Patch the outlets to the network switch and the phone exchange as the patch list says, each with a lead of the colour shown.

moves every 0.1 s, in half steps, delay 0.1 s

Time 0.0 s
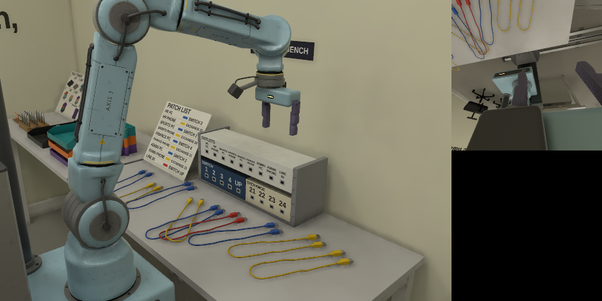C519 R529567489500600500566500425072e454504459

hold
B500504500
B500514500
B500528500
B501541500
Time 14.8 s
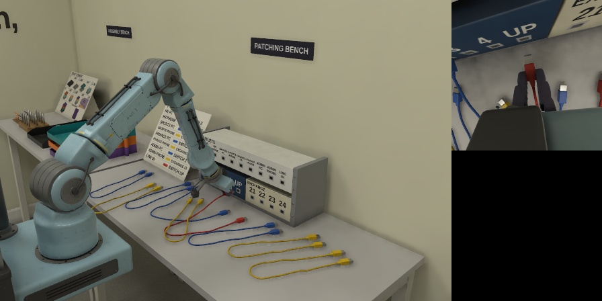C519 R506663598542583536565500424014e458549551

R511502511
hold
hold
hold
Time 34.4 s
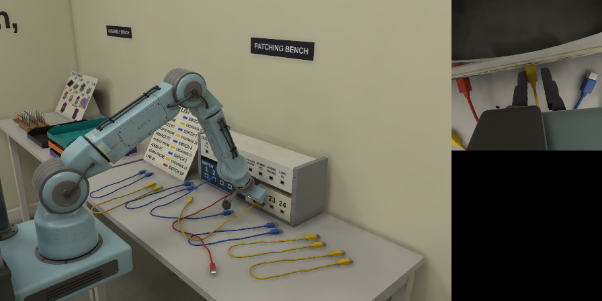C519 R532663580545580539566500424022e475552534

R494498502
R490488497
R487470487
R492466474500508502500
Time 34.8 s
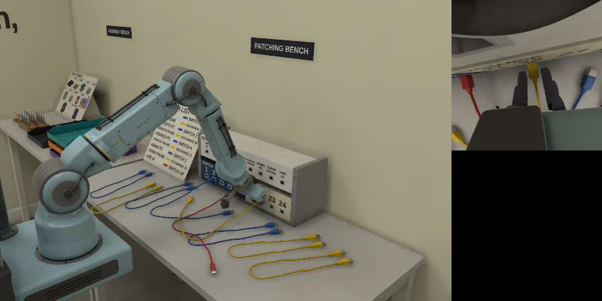C519 R530659579545580539566500424022e473549533

R502478466498520502500
R513496457498528502500
R520512446498530502500
R526522438498532504500
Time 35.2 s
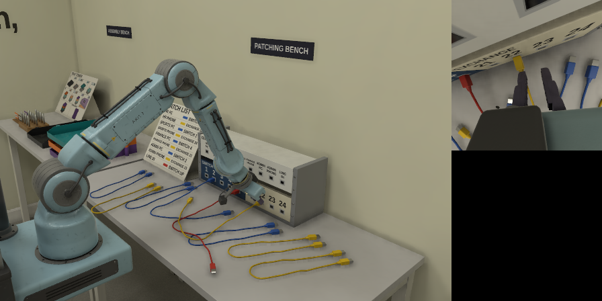C519 R532658570550581530551500414022e470546535

R524522438498532504500
R520520446498530502500
R519520451498530502500
R514514465498522502500
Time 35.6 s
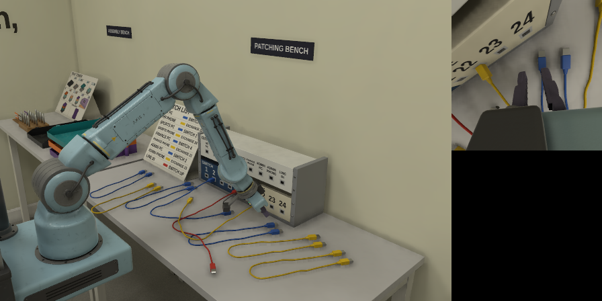C519 R537663557553583516529501404022e471549537

hold
R502500498500502498500
R500500500
R500500500500500500500
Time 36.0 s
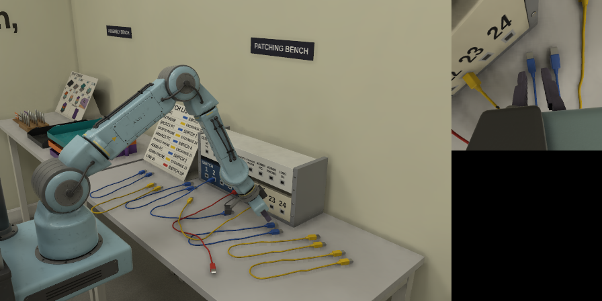C519 R538663556554583514525500403022e470550538

R504510502
R511530507500502500500
R513538509
R508532505
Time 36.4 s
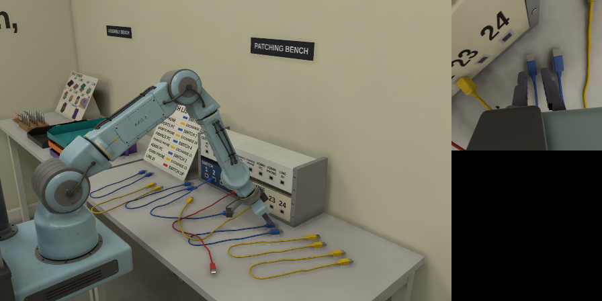C519 R539668557554583513524500403022e473555540

R504518502
hold
hold
R500500500500500500486
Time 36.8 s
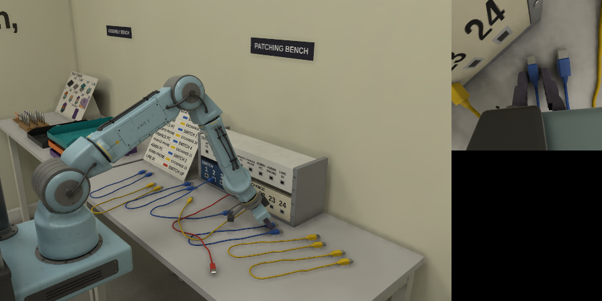C519 R540671557554583513524500403022e474557541

hold
hold
hold
hold
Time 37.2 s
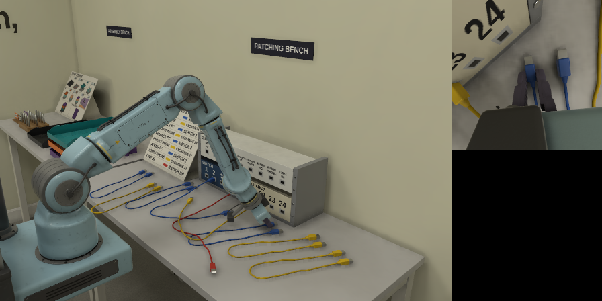C519 R540671557554583513524500403014e474557541

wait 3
R500494500
R498468496
R492438495
R472424500500498500500
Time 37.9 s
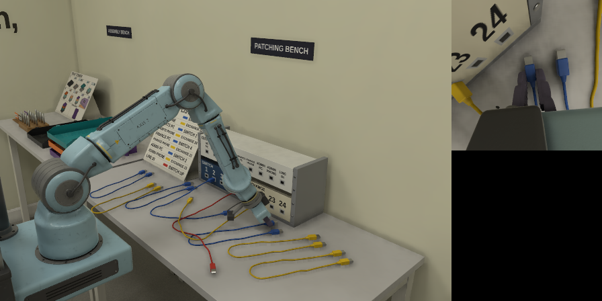C519 R540666556554583513524500403014e471551539

R453432513500494500500
R439458542500490500500
R429484567500486500500
R425498578498484500500
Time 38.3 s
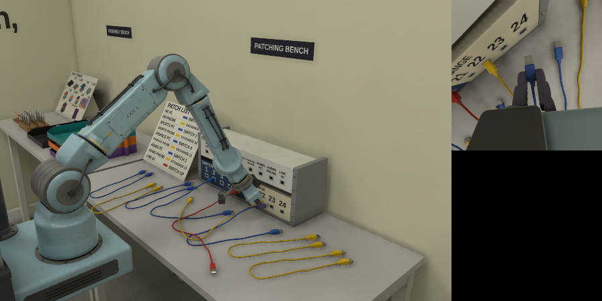C519 R528654563554583517529500404014e459541542

R427496577500482500500
R427496577500482502500
R429498577500482502500
R427500579500482500500
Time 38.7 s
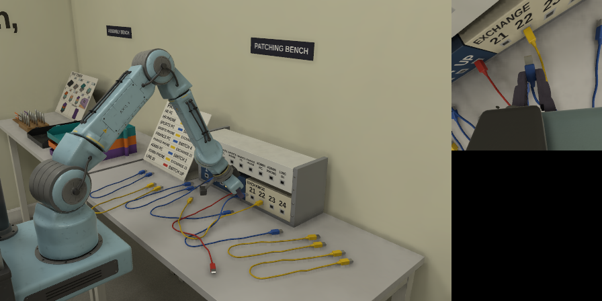C519 R512653580550583523542500409014e448540551

R427498577500484500500
R427496579500484500500
R430498581500482500500
R434504583500482500500
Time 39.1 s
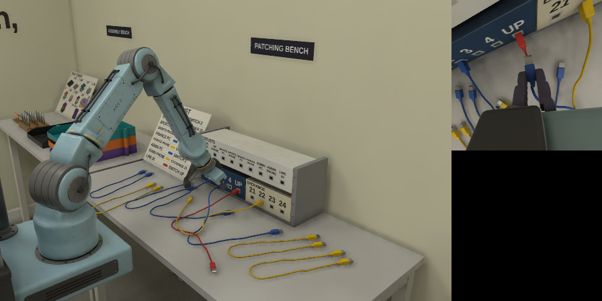C519 R496653597547583530554500416014e435541559

R444514584500482500500
R481534572500484500500
R518550557502486500500
R533542538502492500500
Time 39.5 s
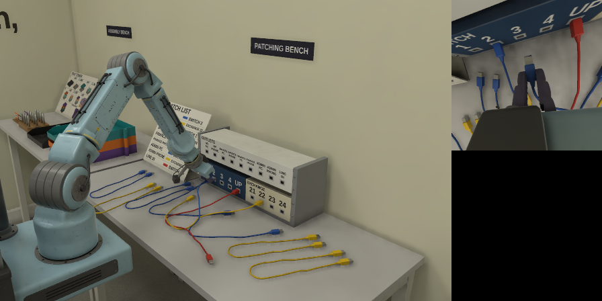C519 R488658614543583535564500423014e434550566

R526522522
R513508511
hold
hold
